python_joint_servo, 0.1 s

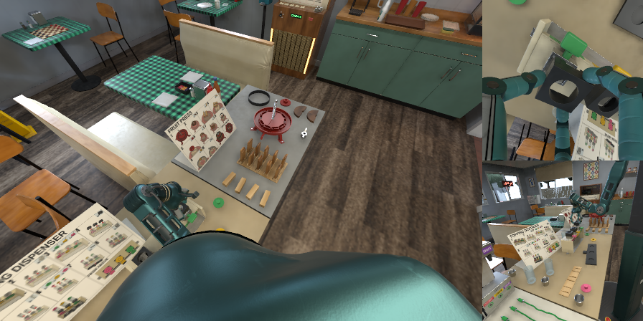R joints -23 12 105 -39 -104 -118, 445 83 205, -1 1 -100, -59 81 1, 56, tips 0 -33 151, 33 19 152, -33 19 152. Torso joints 839. Base. Head -25 55. Camera 96 -31 924, 52 -24 -82, -42 -91 0
arm.servo_j([-0.402, 0.212, 1.837, -0.687, -1.808, -2.052])
arm.gripper.move(0.056)
arm.move_thumb(0.000, -0.033, 0.151)
arm.move_index(0.033, 0.019, 0.152)
arm.move_middle(-0.033, 0.019, 0.152)
torso.move(0.839)
base.move(0.000, 0.000, 0.000)
head.move(-0.438, 0.959)

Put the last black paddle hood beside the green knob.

arm.servo_j([-0.387, 0.210, 1.796, -0.688, -1.780, -2.008])
arm.gripper.move(0.041)
arm.move_thumb(0.000, -0.029, 0.150)
arm.move_index(0.020, 0.015, 0.149)
arm.move_middle(-0.020, 0.015, 0.149)
